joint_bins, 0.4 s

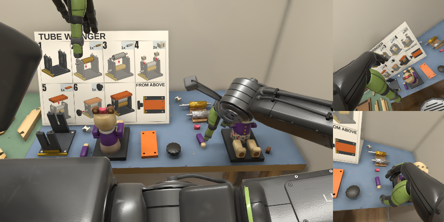R joints 24 112 -24 139 71 -50 83, 370 -340 101, 11 23 -97, 92 -40 1, 49, tips 15 15 125, 24 79 125, 6 79 126, -10 40 66, -21 39 59. L joints 137 6 -78 89 100 -103 85, 355 -63 361, 0 0 -100, -100 0 0, 96, tips 15 12 123, 21 -106 124, 4 -106 125, -13 -107 122, -28 -104 102. Torso joints 282. Camera -109 -205 546, 78 -3 -62, -4 -100 0

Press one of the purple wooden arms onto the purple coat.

120 118 137 107 172 149 38 146 129 126 128 128 129 128 128 130 128 128 128 128 128 128 128 128 128 128 128 128 128 128 255 128 128 128 128 128 128 128 128 128 128 128 128 128 128 128 128
